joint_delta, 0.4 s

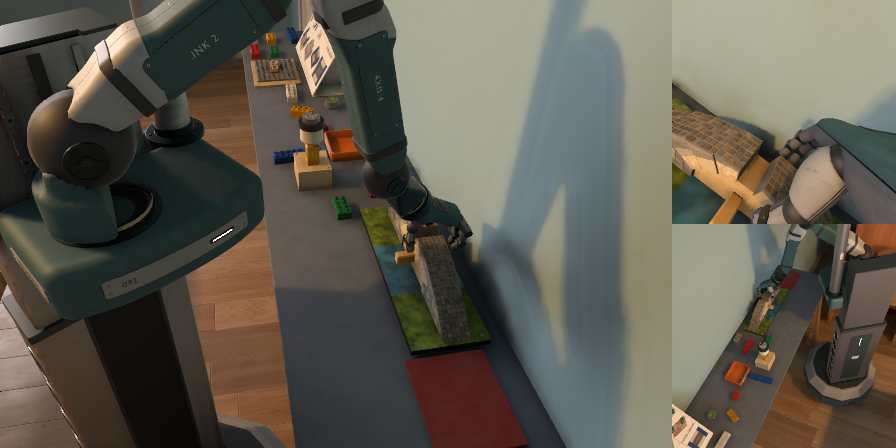R joints -69 51 116 -26 15, 224 503 893, -13 10 -99, 54 84 2, 68, tips 15 5 124, 21 88 126, 4 88 125. Torso joints 761. Base. Camera 666 -182 1565, -56 55 -62, 69 72 1

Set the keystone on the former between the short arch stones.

R498480509511501499t500500500i500500500m500500500 B500500500
